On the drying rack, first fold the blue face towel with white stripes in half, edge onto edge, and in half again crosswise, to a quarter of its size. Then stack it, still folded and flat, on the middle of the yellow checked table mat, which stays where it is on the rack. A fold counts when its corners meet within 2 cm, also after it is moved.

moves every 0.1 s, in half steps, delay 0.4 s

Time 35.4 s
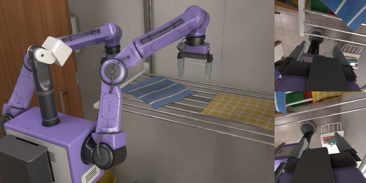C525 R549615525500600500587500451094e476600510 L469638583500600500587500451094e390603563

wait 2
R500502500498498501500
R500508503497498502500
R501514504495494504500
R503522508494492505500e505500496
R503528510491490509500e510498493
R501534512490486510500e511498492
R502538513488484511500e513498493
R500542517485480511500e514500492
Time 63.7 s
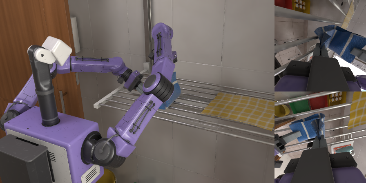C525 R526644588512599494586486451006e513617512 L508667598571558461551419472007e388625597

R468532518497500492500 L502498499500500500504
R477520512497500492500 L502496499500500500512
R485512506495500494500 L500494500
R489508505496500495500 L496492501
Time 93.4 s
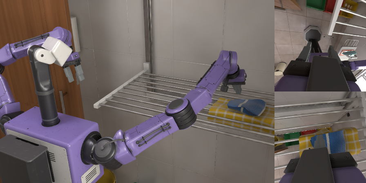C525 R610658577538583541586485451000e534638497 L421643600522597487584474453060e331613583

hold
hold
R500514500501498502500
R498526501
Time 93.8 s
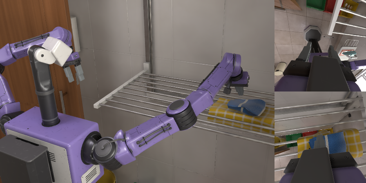C525 R611658577538582542586486451000e534638497 L421643600522597487584474453060e331613583

R498534501
R500534503
R500530503
R498524501
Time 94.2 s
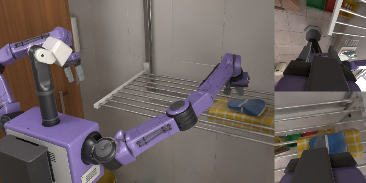C525 R611659577538582543586486451000e535639496 L421643600522597487584474453060e331613583

R496514501
R493508500
R491504501
R488502501
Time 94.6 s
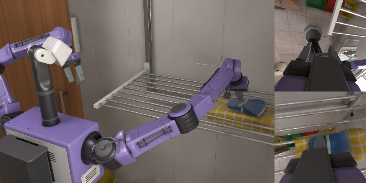C525 R611665578537582543586486451000e536641494 L421643599522597487584474453060e331613583

R487500502
R484500502
R481498501e504506485
R478498501
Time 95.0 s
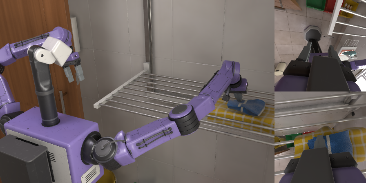C525 R610666578537582543586486452000e536641492 L421643599522597487584474453060e331613583

R484498502
hold
R496500501
hold
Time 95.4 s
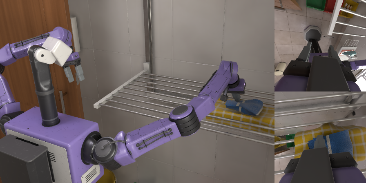C525 R607666578537582543586486451000e536641490 L421643600522597487584474453060e331613583

hold
hold
hold
hold
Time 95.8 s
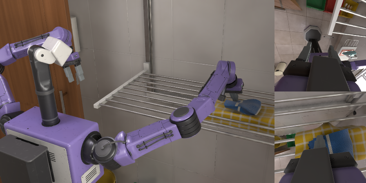C525 R606666578537582543586486451000e537641489 L421643600522597487584474453060e331613583

hold
hold
hold
hold
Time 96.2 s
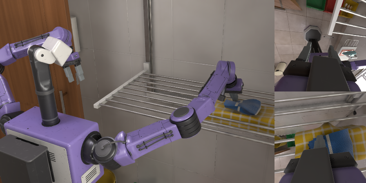C525 R606666578537582543586486451000e537641489 L421643600522597487584474453060e331613583

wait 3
R504498505
R504498509
R507498513
R508500514
R509498516
R510498517
R509496516
R505494514
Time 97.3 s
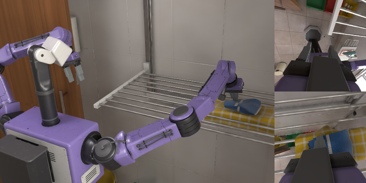C525 R607665579537582543586486452000e536641492 L421643599522597487584474453060e331613583

R503486508
R500474503499500498500
R494466499498500497500
R488464497498500494500
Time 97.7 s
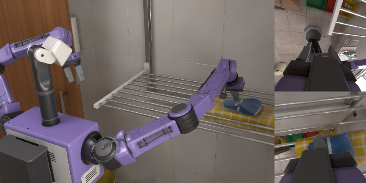C525 R608665582537582543586487452000e535641497 L421643600522597487584474453060e331613583

R482464496496500491500
R480466492495500489500
R485474493
R490486497496500495500
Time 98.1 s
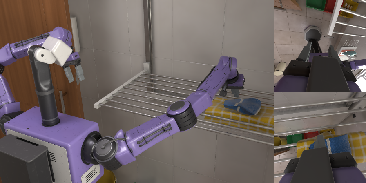C525 R608661583538582543586485452000e534639498 L421643600522597487584474453060e331613583

hold
hold
R500500500
hold
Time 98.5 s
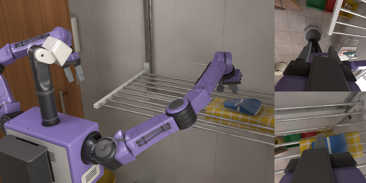C525 R605656582542581541585480452000e534636496 L421643599522597487584474453060e331613583

R491496501493502493510
R479494505480504482509
R465490510466506473505
R460490509459508468500
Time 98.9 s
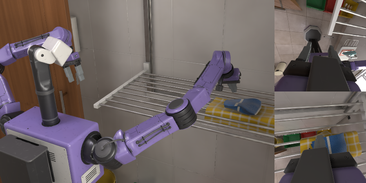C525 R605656582542581540585479452000e533636496 L421644600522597487584474453060e331613583

R461492508455510466508e475474538
R468496503457512464500e475480540
R474498499457514464507e474482543
R479502495459516463500e473484544
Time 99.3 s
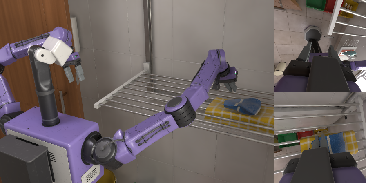C525 R602655583551581529582465454015e531633498 L421643599522597487584474453060e331613583

R480506492460518465508e473488544
R481512491460518465500
R483516490463518465507
R486520488464520464500
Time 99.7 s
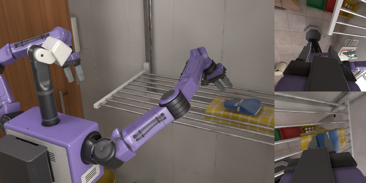C525 R597655584566575509571442460029e528630503 L421644600522597487584474453060e331613583

R489518488472516471500
R494510492482512481500
hold
hold
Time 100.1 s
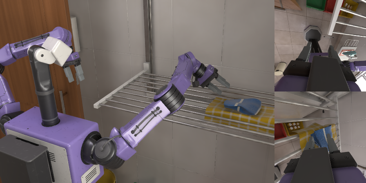C525 R593657582580557483551419471044e523628513 L421644600522597487584474453060e331613583

R499500498500500500500
hold
hold
R492500481496506498509
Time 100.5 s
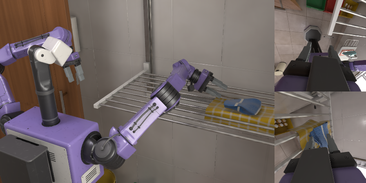C525 R592658581584546472541412477044e521629516 L421644600522597487584474453060e331613583

R483498463489510495519
R479496451487514492500e501486484
R484496450487516492509e502490486
R488498457488516494500
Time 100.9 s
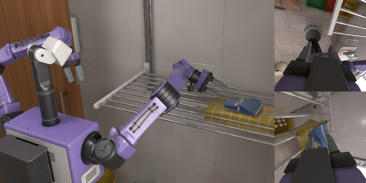C525 R592658581584546472541412477044e521628516 L421643600522597487584474453060e331613583

R495500466491514494503
R501504474491510494500
R508508480493508493503
R513510481494508495500
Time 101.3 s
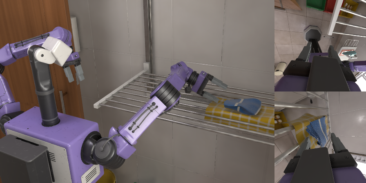C525 R589658573583541463536409480072e521626513 L421643599522597487584474453060e331613583

R519512482
R524508482
R530506483
R532502482
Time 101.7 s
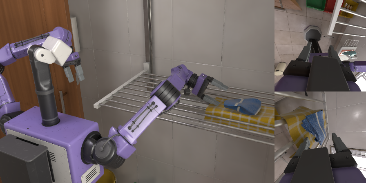C525 R589659569582536456531407482078e521626514 L421644600522597487584474453060e331613583

R535502480
R538500478e517512486
R539500479e517514486
R528500485
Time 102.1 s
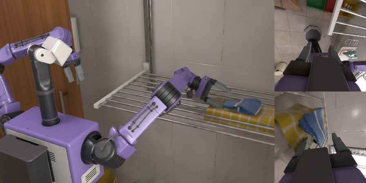C525 R593660566582535454530406483078e522627513 L421643600522597487584474453060e331613583

R516500491
hold
R500500500499500498500
hold
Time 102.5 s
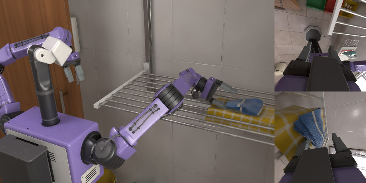C525 R599660563582535454530406483078e525629510 L421644600522597487584474453060e331613583

hold
hold
hold
hold
